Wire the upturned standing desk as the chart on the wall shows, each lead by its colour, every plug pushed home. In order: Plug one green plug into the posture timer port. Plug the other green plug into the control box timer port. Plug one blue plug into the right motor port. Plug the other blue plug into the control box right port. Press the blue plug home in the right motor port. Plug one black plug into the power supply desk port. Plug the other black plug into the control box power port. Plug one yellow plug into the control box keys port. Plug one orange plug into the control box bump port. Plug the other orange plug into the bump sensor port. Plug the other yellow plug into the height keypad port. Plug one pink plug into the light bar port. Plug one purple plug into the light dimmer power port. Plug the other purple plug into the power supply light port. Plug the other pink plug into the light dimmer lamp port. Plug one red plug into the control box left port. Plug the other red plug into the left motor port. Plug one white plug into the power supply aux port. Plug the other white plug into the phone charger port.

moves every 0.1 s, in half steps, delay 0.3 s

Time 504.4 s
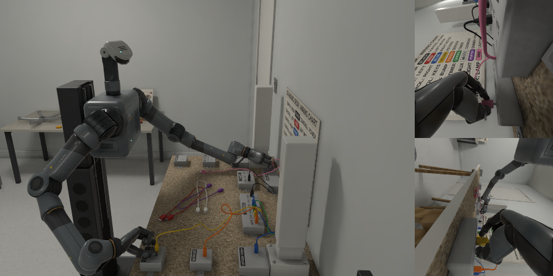C519 R455689490588547509505472596011t517527623i525566625m506544575r487540566e355640515 L586686656589546505475537590002t516467623i525442625m506455563r486457556e458644678

hold
Li499510496
hold
hold
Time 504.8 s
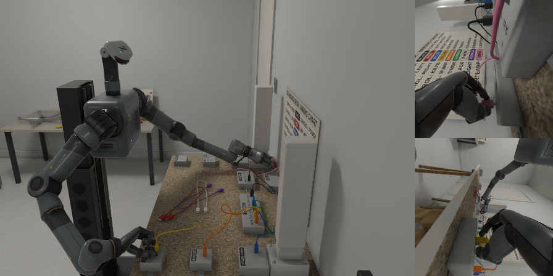C519 R455689490588547509505472596011t517527623i525566625m506544575r487540566e355640515 L586686656587550504474537589002t517467623i525442625m506455563r486457556e459642679

Lt505482494i499517492m500500501r500501501
Lt506472489i498527486r500501502
L500506500t507468486i498531483r500501501
L501508502t507468485
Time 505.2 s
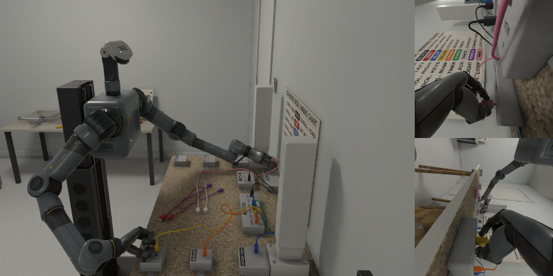C519 R455689490588547509505472596011t517527623i525566625m506544575r487540566e355640515 L586686656586551504474537589003t517467623i525442625m506455563r486457556e459642680

L500510504m500500499r500499499
L500512504
L502514506
L503514507
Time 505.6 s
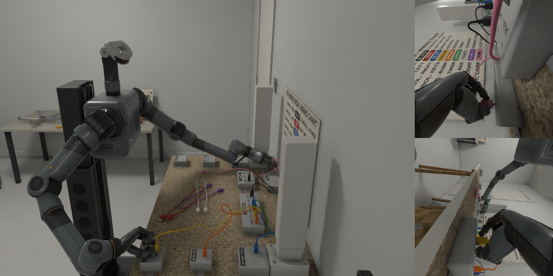C519 R455689490588547509505472596011t517527623i525566625m506544575r487540566e355640515 L586687656586551504474537589000t515465623i524442624m506455564r487458557e459642679

L501516508
L502518510t511471487i498532482
L502520510
L502524510
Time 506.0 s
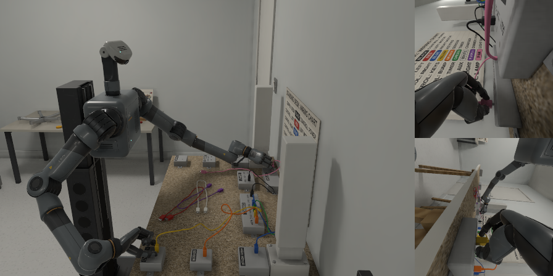C519 R455689490588547509505472596011t517527623i525566625m506544575r487540566e355640516 L586687655586551503475538589000t514464622i525441625m506455563r486457557e460642678

L500526511
L500526511
L502526510
hold
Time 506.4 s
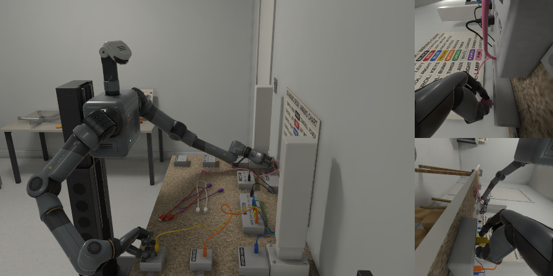C519 R454689490588546509505472596011t517527623i525566625m506544575r487540566e355640515 L586688656587550503475538589000t514464622i525441625m506455563r486457557e460641677

hold
L502520510
L501520513
L501522515
hold
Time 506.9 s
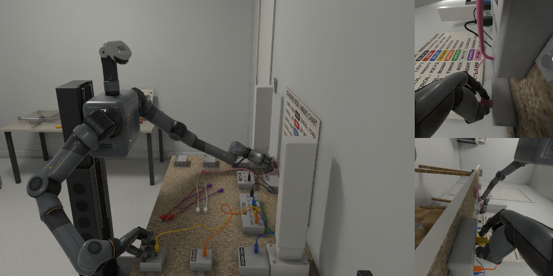C519 R454689490588546509505472596011t517527623i525566625m506544575r487540566e355640515 L586689656586550503475538589000t514464622i525441625m506455563r486457557e461641676

Lt512472487i498533481
hold
hold
L502518510
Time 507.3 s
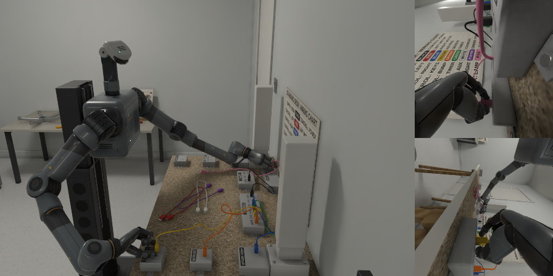C519 R454689490588546509505472596011t517527623i525566625m506544575r487540566e355640515 L586689656587550502475539589000t515464622i525441625m506455563r486457557e461641676

L503514507
L501510504
L501506502
hold
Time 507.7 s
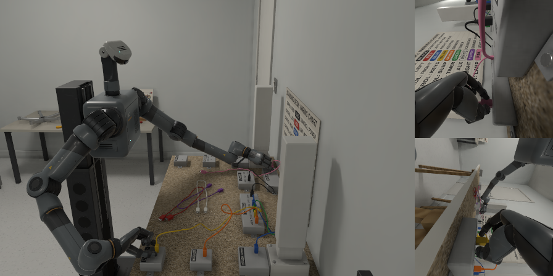C519 R455689490588547509505472596011t517527623i525566625m506544575r487540566e355640515 L586689656586550503475538589000t516464622i525441625m506455563r486457557e460642676

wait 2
L501504502t505485495i498518493
L501500502t500499500i500501500
L501500502t500501500i500499500
Lt500501500i500499500
